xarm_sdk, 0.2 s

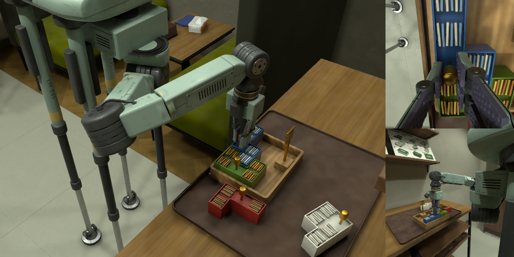R 550 24 949, 0 0 -100, 100 -1 0, 16. Base. Camera 933 -673 1653, -47 59 -65, 78 62 0
arm.set_servo_cartesian([550.0, 24.0, 949.1, -180.0, 0.2, 89.5])
arm.set_gripper_position(110)
base.move(0.0, 0.0, 0.0)

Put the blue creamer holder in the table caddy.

arm.set_servo_cartesian([549.2, 24.0, 945.7, -180.1, 0.1, 89.5])
arm.set_gripper_position(0)
base.move(-0.1, -0.1, 0.0)
